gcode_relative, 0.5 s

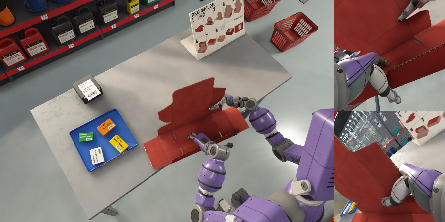R 589 -98 94, 18 95 -27, 97 -22 -11, 52, tips 15 13 124, 21 80 125, 4 81 125, -13 80 122. L 442 57 17, 0 1 -100, -100 4 0, 96, tips 16 8 123, 21 -106 124, 4 -107 125, -13 -107 122. Base. Camera 266 486 1235, 32 -29 -90, -58 -81 6

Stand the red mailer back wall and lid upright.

T1 G91 G1 X11.5 Y-3.9 Z-2.3 A1.1 B2.2 C-0.6 S52.3
T1 M100 (thumb) 1.1 -0.1 0.0
T2 M100 (thumb) -0.3 -0.6 0.2
